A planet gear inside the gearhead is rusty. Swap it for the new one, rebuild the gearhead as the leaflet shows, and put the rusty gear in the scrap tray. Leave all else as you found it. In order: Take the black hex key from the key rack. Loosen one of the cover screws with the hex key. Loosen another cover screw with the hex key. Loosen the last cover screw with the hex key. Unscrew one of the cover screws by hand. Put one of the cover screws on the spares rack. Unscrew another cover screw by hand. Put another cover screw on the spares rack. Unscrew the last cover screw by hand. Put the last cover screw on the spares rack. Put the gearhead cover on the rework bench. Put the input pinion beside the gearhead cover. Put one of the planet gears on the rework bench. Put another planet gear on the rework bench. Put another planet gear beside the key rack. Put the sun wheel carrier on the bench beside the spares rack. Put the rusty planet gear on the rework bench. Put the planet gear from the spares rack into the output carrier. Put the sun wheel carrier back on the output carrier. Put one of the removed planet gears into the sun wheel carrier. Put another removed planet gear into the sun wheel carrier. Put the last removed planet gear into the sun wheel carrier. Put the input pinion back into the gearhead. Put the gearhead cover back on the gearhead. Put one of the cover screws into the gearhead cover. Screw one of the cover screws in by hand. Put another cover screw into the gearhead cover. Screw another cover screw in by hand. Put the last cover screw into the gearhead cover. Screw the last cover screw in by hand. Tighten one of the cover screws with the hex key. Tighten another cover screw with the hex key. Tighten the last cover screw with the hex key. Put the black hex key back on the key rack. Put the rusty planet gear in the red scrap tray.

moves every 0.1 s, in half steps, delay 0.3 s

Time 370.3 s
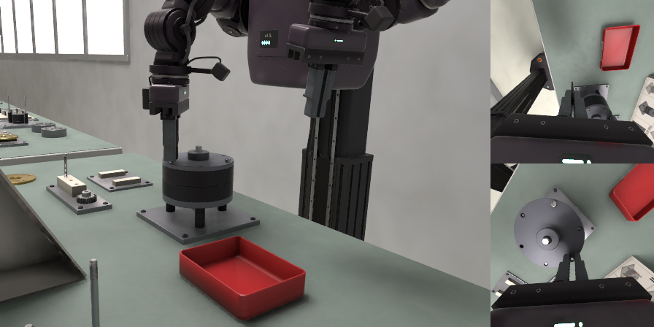C513 R469542436501600500507500400009e454435502 L527518418492598516412500452005e606449409

R498498501498392501500e502506496
R498500501498390501500e503502495
R498500501498390501500e502502496
R498500501498390501500e502504496
R498500501500390500500e502504496
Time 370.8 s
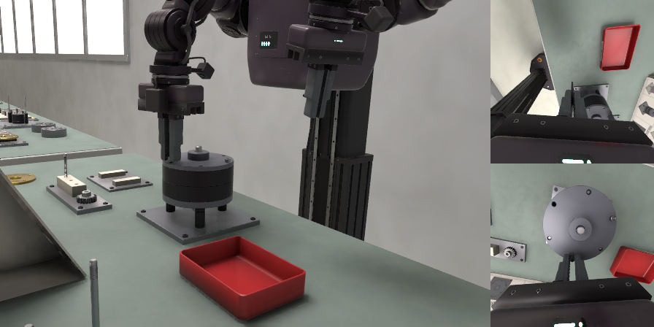C513 R469542436500600500590500455009e454435502 L527518418492598516412501452005e606449409

R500498503500390500500e502504496
R500498503498390501500e503502498
R500498503498390501500e502504496
R500498503500398500500e502504496
R500500503500426500500
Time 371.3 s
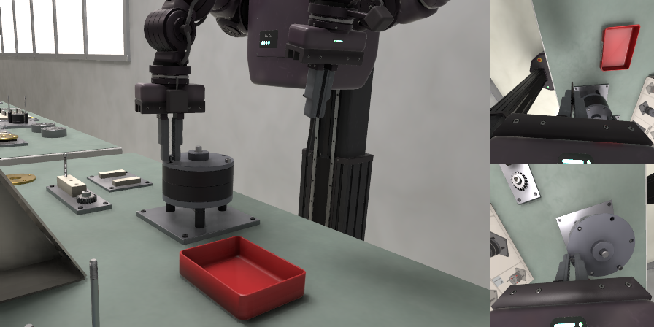C513 R469542436500600500583500556009e454435502 L527519418492598516412501452005e606449409

R500500503500454500500e503502495
R500498503500478500500
hold
hold
R500498503500500500495
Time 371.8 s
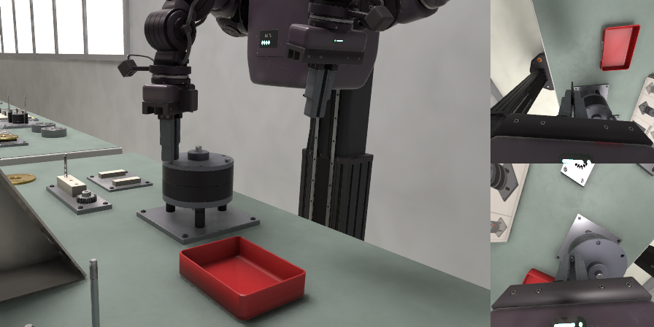C513 R469542436500600500527500596009e455434502 L527518418492598516412500452005e606449409

hold
R500496503
R501494502
R500494503
R500494503
R501494504
R502494503
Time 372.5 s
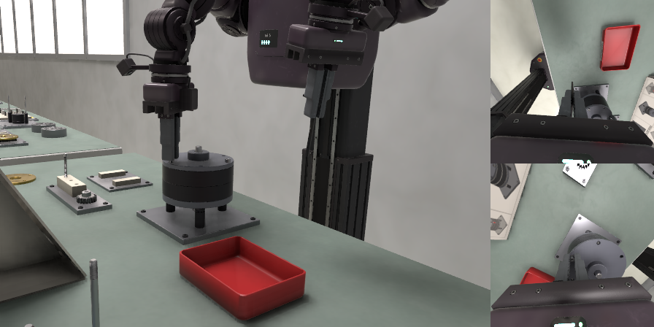C513 R469542436500600500526500596009e455434502 L527518418492598516412501452005e606449409

R501494504
hold
hold
R500496503
R501490502
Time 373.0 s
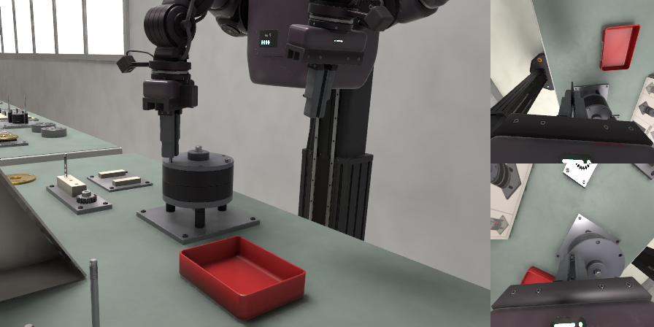C513 R469540436500600500526500596009e455433503 L527518418492598516412501452005e606449409

R502482503
R501474504
R501468504
R500464503
R501466504
R501464504
